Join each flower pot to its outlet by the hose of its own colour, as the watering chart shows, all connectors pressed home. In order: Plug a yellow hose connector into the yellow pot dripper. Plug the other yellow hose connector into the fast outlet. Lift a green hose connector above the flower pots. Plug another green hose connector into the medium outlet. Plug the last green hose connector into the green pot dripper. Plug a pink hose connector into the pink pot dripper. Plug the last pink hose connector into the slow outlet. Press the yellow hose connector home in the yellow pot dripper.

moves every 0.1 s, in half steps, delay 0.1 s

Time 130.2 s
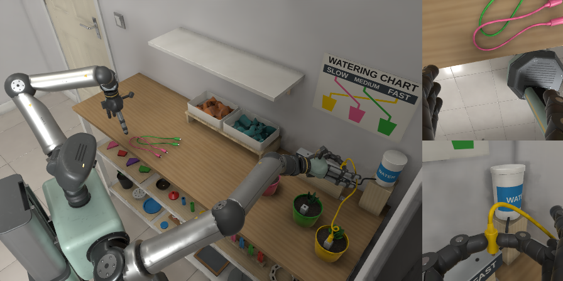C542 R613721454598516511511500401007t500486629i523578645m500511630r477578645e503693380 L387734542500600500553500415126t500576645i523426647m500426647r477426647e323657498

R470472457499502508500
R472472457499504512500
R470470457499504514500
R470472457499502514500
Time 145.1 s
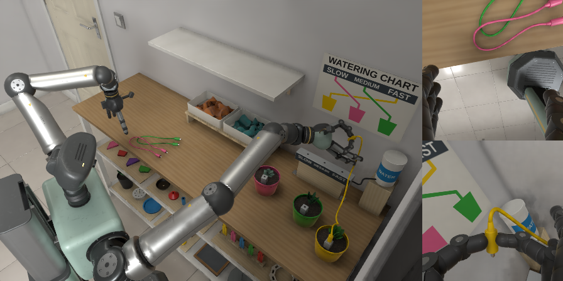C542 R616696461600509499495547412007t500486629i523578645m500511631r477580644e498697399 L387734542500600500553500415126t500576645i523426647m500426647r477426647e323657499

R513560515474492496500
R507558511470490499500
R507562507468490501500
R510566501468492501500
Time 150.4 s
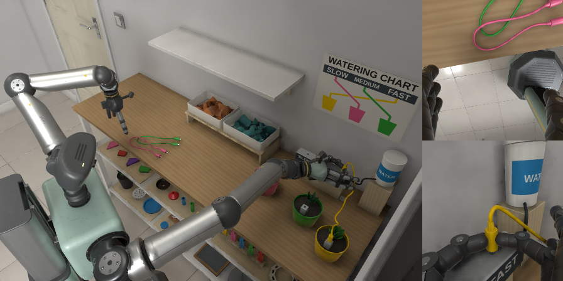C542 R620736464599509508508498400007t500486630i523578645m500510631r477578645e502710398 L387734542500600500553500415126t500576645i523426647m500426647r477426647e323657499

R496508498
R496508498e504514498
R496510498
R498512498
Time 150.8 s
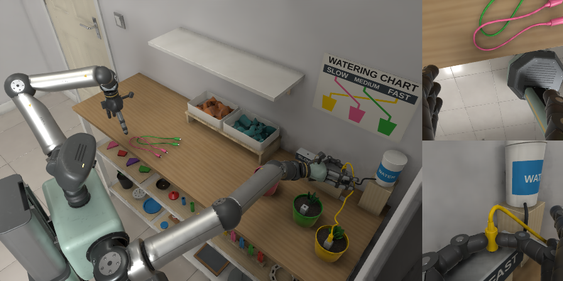C542 R620737464599508508509498400007t500486630i523578645m500511631r477578645e503711397 L387734542500600500553500415126t500576645i523426647m500426647r477426647e324657498

R498510498
R498512496
hold
hold
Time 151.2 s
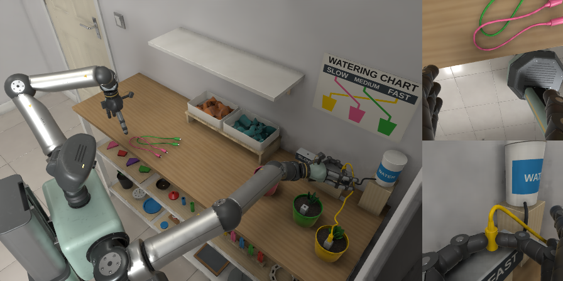C542 R620737464599507509509498400007t500486630i523578645m500511631r477578645e503712397 L387734542500600500553500415126t500576645i523426647m500426647r477426647e324657498

hold
hold
R500508498
R500510498
R502512498
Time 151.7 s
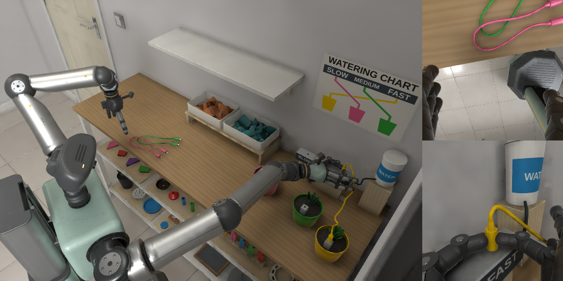C542 R620737464599508509509498400007t500486630i523578645m500511631r477578645e503712397 L387734542500600500553500415126t500576645i523426647m500426647r477426647e324657498

hold
R502512498
R502514498
R500516496
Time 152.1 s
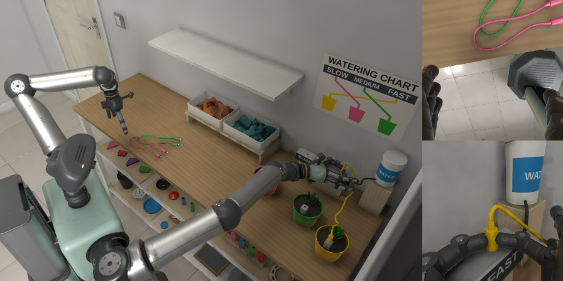C542 R620738464599507509509498400007t500486630i523578645m500511631r477578645e503712397 L387734541500600500553500415126t500576645i523426647m500426647r477426647e324657498

R500518496
hold
hold
R502518498t500513491m500479486
R502520498
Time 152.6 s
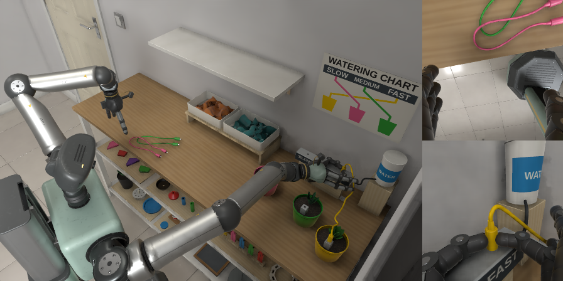C542 R620738464599507509509498400007t500486630i523578645m500511631r477578645e503713397 L387734541500600500553500415126t500576645i523426647m500426647r477426647e324657498

R502520498498500502500t500514491
R502522496
R502524498
hold
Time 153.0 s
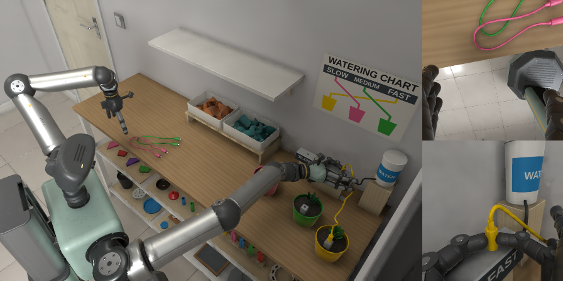C542 R620738464599507508508498400007t500486630i523578645m500511631r477578645e503713398 L387734542500600500553500415126t500576645i523426647m500426647r477426647e324657498

hold
R502518498
R502514498
R502508498
R502502498
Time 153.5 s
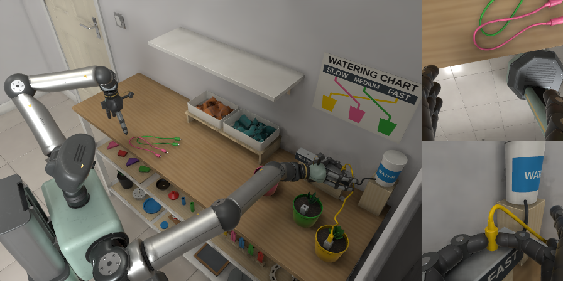C542 R620738465599507508508498400007t500486630i523578645m500511631r477578645e503713398 L387734542500600500553500415126t500576645i523426647m500426647r477426647e324657498

R502498498
R502496498
R502494496
R502494496
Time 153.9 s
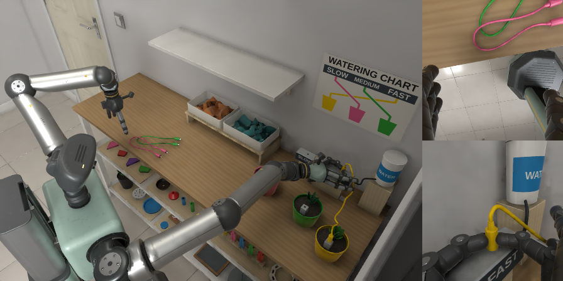C542 R620738465599508508509497400007t500486630i523578645m500511631r477578645e503712398 L387734542500600500553500415126t500576645i523426647m500426647r477426647e324657498

hold
hold
R500492496
R500490496
hold
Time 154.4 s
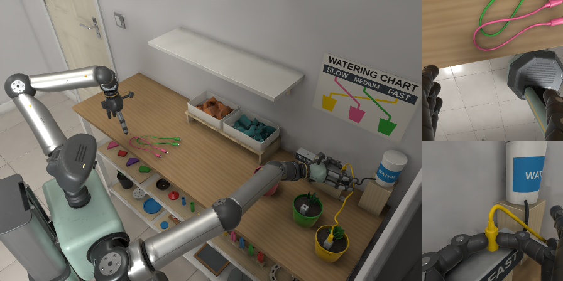C542 R620738465599508508509497400007t500486630i523578645m500511631r477578645e503712397 L387734542500600500553500415126t500576645i523426647m500426647r477426647e324657498

hold
Rt500511492i500502499m500481487r500502499
Rt500502497i500512493m500494494r500510495
Rt500491499i500519488m500509498r500519489
Rt500486501i500516490m500515499r500518489
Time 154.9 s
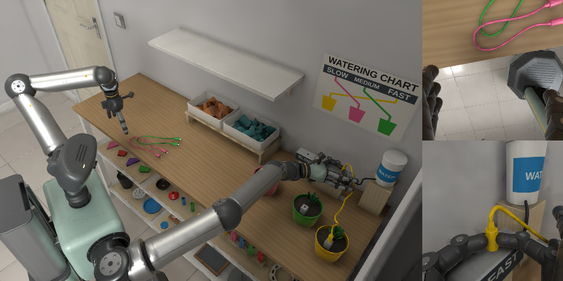C542 R620737465599508508509497400009t500485629i523586641m500512630r477585641e503711397 L388734542500600500553500415126t500576645i523426647m500426647r477426647e324657498

Rt500484502i500513491m500517500r500516489
Rt500490502i500508494r500515488
Rt500496500i500506495m500504500r500514488
Ri500505496r500511489
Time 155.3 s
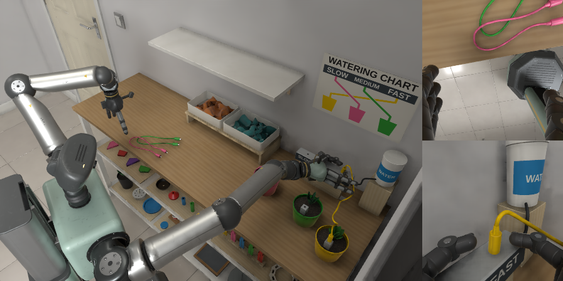C542 R620737465599508508509497400038t500472630i523599631m500528630r477604628e503711397 L387734542500600500553500415126t500576645i523426647m500426647r477426647e324657498

Rt500501499
Rr500503497
hold
Rr500502498
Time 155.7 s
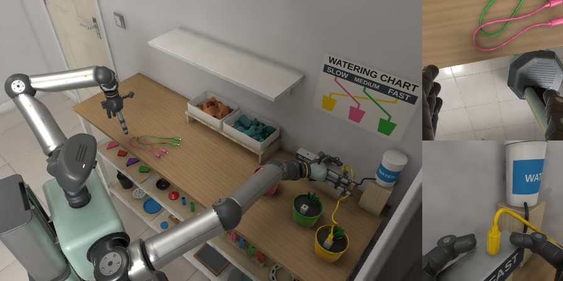C542 R620737465599508508509497400037t500472629i523603629m500527630r477608624e503711397 L387734542500600500553500415126t500576645i523426647m500426647r477426647e324657498

Rr500499501
Rr500497503
Rr500496504
Rr500496503
Rr500497503
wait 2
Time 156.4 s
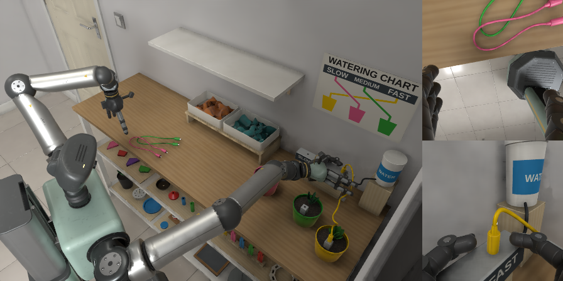C542 R620737465599508508509497400037t500472629i523603629m500527630r477604628e503711397 L387734542500600500553500415126t500576645i523426647m500426647r477426647e324657498

R488496497
R476494496
R458488494
R443480491
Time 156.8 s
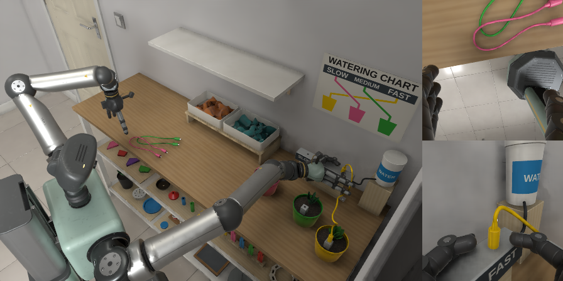C542 R617736464599508508509497400037t500472629i523603629m500527630r477603629e503709395 L387734542500600500553500415126t500576645i523426647m500426647r477426647e324657498

R429472488502496500500
R423468485502492498500e512458435
R419462483502488498500
R419458485504486498500
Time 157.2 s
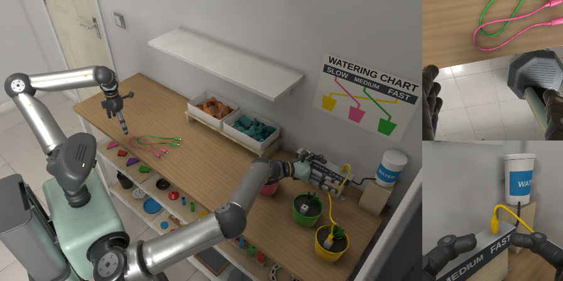C542 R599729462599507514515498401037t500472629i523603629m500527630r477603629e505697379 L387734541500600499553499415126t500576645i523426647m500426647r477426647e323656499

R419468483504484498500
R418478477502484498500
R416490469502482498500
R415496464502478498500
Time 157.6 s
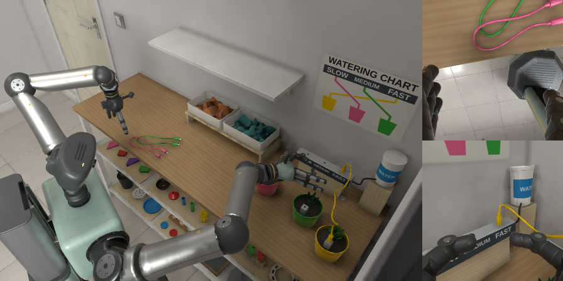C542 R581724458596505527527500404037t500472629i523603629m500527630r477603629e505691364 L387734542500600499553499415126t500576645i523426647m500426647r477426647e323656499

R415498460500476500500
R417498459500476500500
R417500459500476500500e484500402
R419498459500476500500e489530393
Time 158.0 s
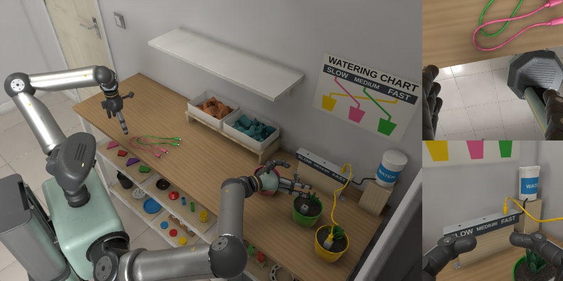C542 R563724451590504543543500410037t500472629i523603629m500527630r477603629e501688344 L387734541500600500553499415126t500576645i523426647m500426647r477426647e323657499

R427498458500478498500
R437498460502482498500e481528414
R454498472502486500500e488534435
R470500481500490500500
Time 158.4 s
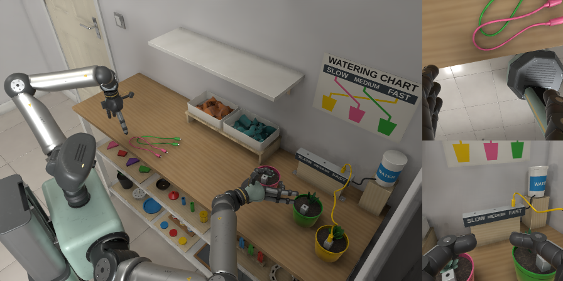C542 R549724443584504555555501416037t500472629i523603629m500527630r477603629e498695326 L387734541500600500553500415126t500576645i523426647m500426647r477426647e324657499

R485498491e496518478
R494498497
hold
hold
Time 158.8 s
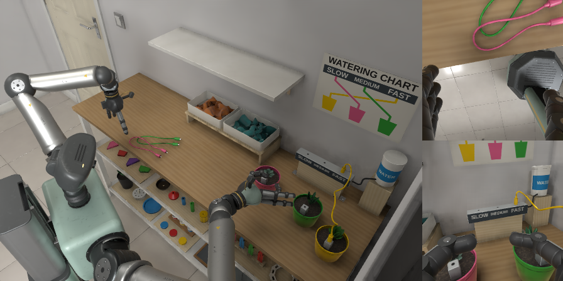C542 R547724442582504557557500418037t500472629i523603629m500527630r477603629e497697323 L388734541500600500553500415126t500576645i523426647m500426647r477426647e324657499

E501500
E514500
E542500
E574500
E596500
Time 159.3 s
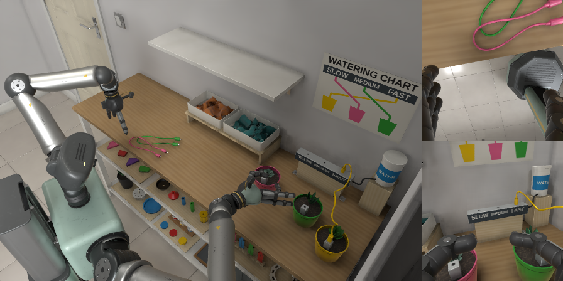C542 R547724442582503557557500418037t500472629i523603629m500527630r477603629e497697323 L388734541500600500553500415126t500576645i523426647m500426647r477426647e324657499

E600500
E582500
E550500
hold
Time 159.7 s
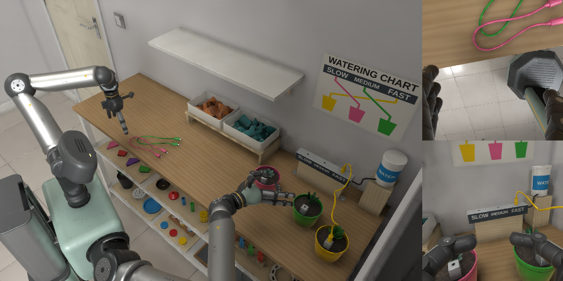C542 R547724442582503557557500418037t500472629i523603629m500527630r477603629e497697323 L388734541500600500553500415126t500576645i523426647m500426647r477426647e324657499

hold
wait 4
Li500499500r500499500
Li500494497r500494497
Li500484492r500484492
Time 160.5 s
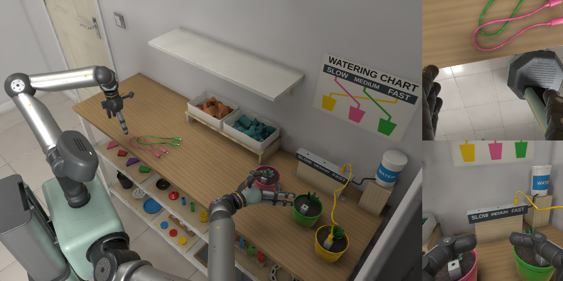C542 R547724442582503557557500418037t500472629i523603629m500527630r477603629e497697323 L388734541500600500553500415126t500576645i523425646m500426647r477425646e324657499

Li500480489r500480489
hold
Li500487491r500487491
Li500490492r500490492
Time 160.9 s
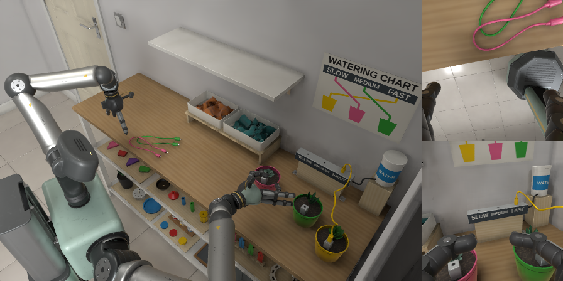C542 R547724442582503557557500418037t500472629i523603629m500527630r477603629e497697323 L388734541500600500553500415126t500576645i523406636m500426647r477406636e324657499

hold
hold
hold
L498498499500498500500
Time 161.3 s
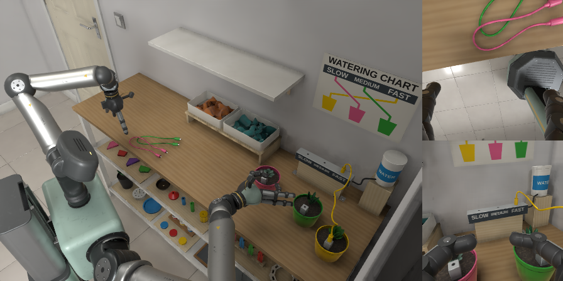C542 R547724442582503557557500418037t500472629i523603629m500527630r477603629e497697323 L388734541500600500553500415126t500576645i523398630m500426647r477398630e324657499

L494498501500496497500
L493498503499492494500
L491498506499486492500
L487496508497482490500
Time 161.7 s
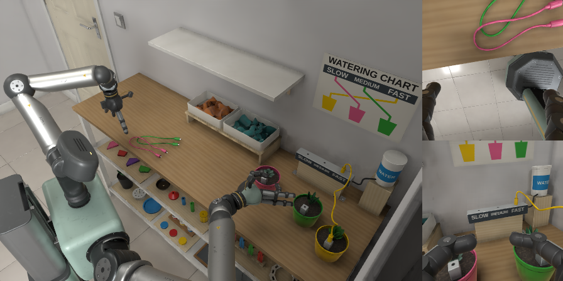C542 R547724442582503557557500418037t500472629i523603629m500527630r477603629e497697323 L387734542503600499557498418126t500576645i523398629m500426647r477398629e321659499

L486498509497480488500
L486498509495476486500
L485500511492472484500
L483500513491470481500
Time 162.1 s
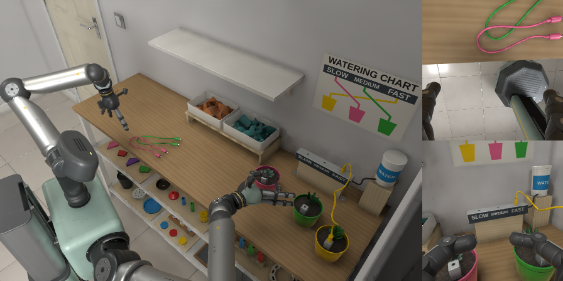C542 R547724442582503557557500418037t500472629i523603629m500527630r477603629e497697323 L385734544511599497568490427126t500576645i523398629m500426647r477398629e315663500

L485504514490468480500
L486506512487466481500
L489508512482464480500
L492510514481464479500
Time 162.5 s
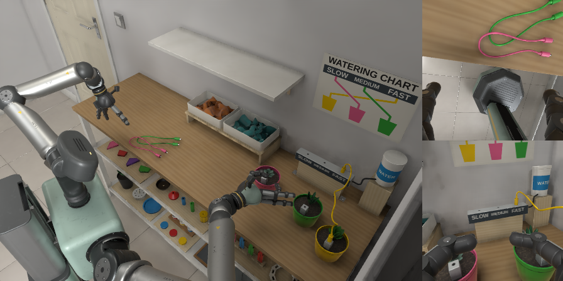C542 R547724442582503557557500418037t500472629i523603629m500527630r477603629e497697323 L382735547529596492582472450126t500576645i523398629m500426647r477398629e304675502

L498514513478464479500
L502516511475464480500e469568522
L507516510472466480500
L515516511470468480500e480574530
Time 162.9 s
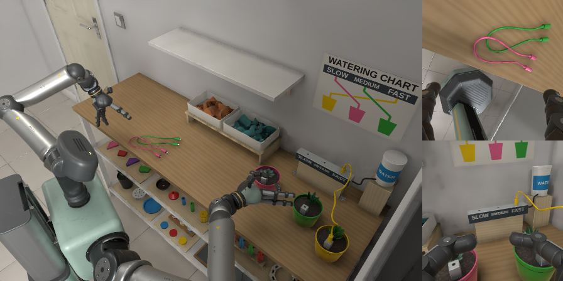C542 R547724442582504557557500418037t500472629i523603629m500527630r477603629e497697323 L382738550546588486585452481126t500576645i523398629m500426647r477398629e297690506

L523516509469468482500e487578535
L530518507466472483500e496576536
L536514504463474486500e505570538
L543510502464476489500e512568541
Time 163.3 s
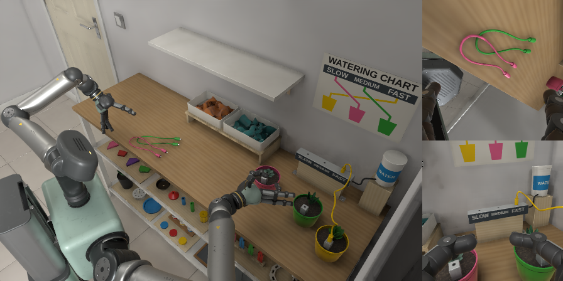C542 R547724443582503557557500418037t500472629i523603629m500527630r477603629e497697323 L388742553561576477579440514126t500576645i523398629m500426647r477398629e295706514

L549506501465480490500e519562541
L553502499464484491500e527554542
L557498497464486496500e532548545
L559494493466486500500e540542544
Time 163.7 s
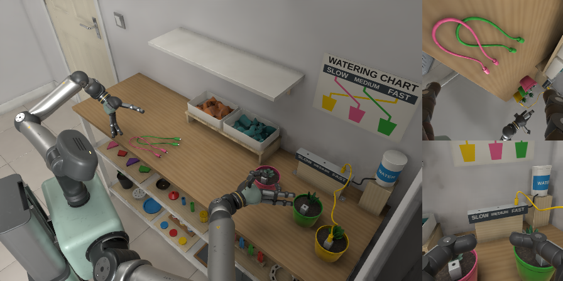C542 R547724443582504557557500418037t500472629i523603629m500527630r477603629e497697323 L399743553570564467571443541126t500576645i523398629m500426647r477398629e301718523

L560488492469488502500e543532543
L560484489472490502500
L560478489473492503500e545512537
L557478487475492507500
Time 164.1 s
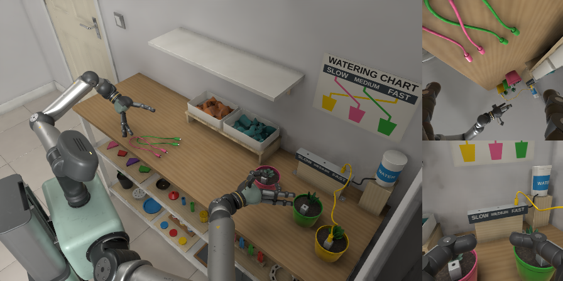C542 R547724443582503557557500418037t500472629i523603629m500527630r477603629e497697323 L413741551572556459568457559126t500576645i523398629m500426647r477398629e310723531

L554472487479494509500
L549472486480494510500
L547468487483492510500
L541468488485492511500
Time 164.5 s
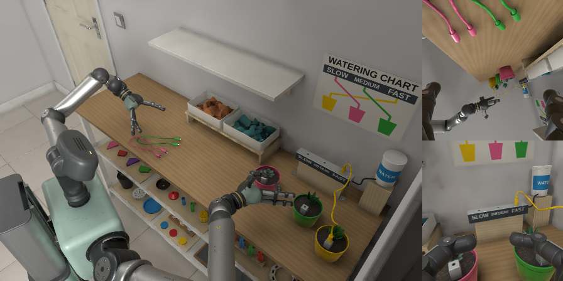C542 R547724443582504557557500418037t500472629i523603629m500527630r477603629e497697323 L424735548570554453567473569126t500576645i523398629m500426647r477398629e320721537

L537470487487494511500
Re500500503 L531470488487494511500e534480515
L528470488490492510500
L524466490492492511500
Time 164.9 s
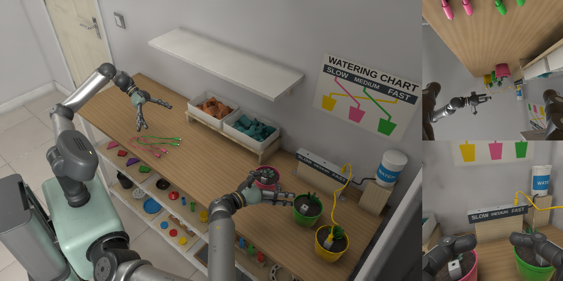C542 R547724443582504557557500418037t500472629i523603629m500527630r477603629e497697323 L432730546568555451566485574126t500576645i523398629m500426647r477398629e327718541

L521474491493494510500e523474506
L517480493494494508500
L512478494498494506500
L509484494498494506500
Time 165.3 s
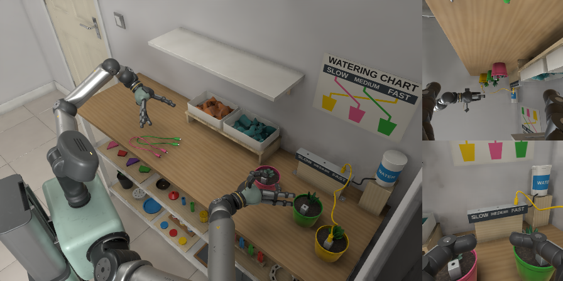C542 R547724442582503557557500418037t500472629i523603629m500527630r477603629e497697323 L436724545566558452563493578126t500576645i523398629m500426647r477398629e332713542

L506488495
L504490495499498502500
hold
hold
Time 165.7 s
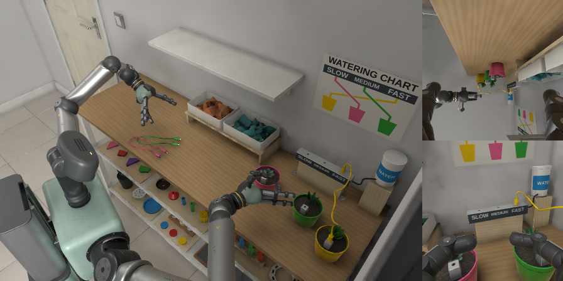C542 R547724442582503557557500418037t500472629i523603629m500527630r477603629e497697323 L438722544566559453561496579126t500576645i523398629m500426647r477398629e333712542

L498498499
hold
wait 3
L499496494
hold
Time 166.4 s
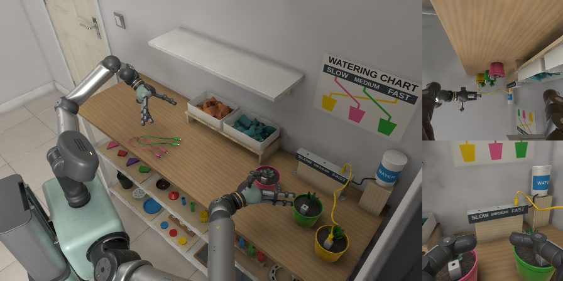C542 R547724443582503557557500418037t500472629i523603629m500527630r477603629e497697323 L438722544566559453561496579126t500576645i523398629m500426647r477398629e333712542

hold
hold
L500504500500498503500t500499501m500502501
L502510504501494508500t500494502i500502501m500510503r500502501e504488501
L504516508504490515500t500499500i500500499m500501500r500500499
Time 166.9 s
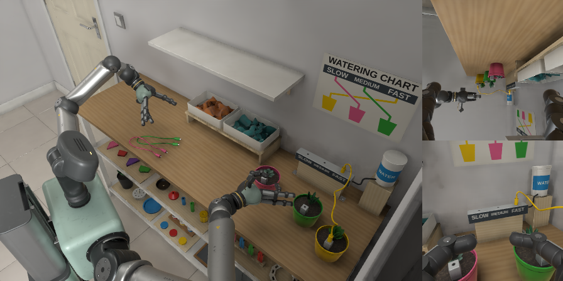C542 R547724443582503557557500418037t500472629i523603629m500527630r477603629e497697323 L438723545565561455559497581126t500575646i523398630m500428647r477398630e333711542

L507522510506488519500t500496499i500499499m500503499r500499499
L509528514506484522500t500495501i500499500m500507502r500499500e522474501
L510532520507482525500t500501499i500499500m500499499r500499500
L509530519508482526500t500499499m500500499e529464501
